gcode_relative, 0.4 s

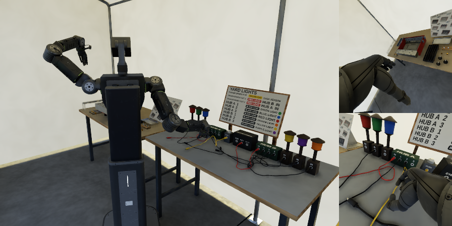R 116 -559 894, 40 29 -87, 60 -80 1, 15, tips 14 20 90, 14 59 92, 6 37 62, -8 34 55, -18 33 50. L 478 305 1435, 0 0 -100, -100 0 0, 81, tips 13 10 103, 18 -89 104, 3 -90 105, -11 -90 102, -24 -88 86. Base. Camera -1462 -54 1570, 95 -16 -28, -16 -99 0

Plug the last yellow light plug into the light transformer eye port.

T1 G91 G1 X-4.9 Y14.2 Z-1.7 A-0.2 B0.0 C13.2 S15.3
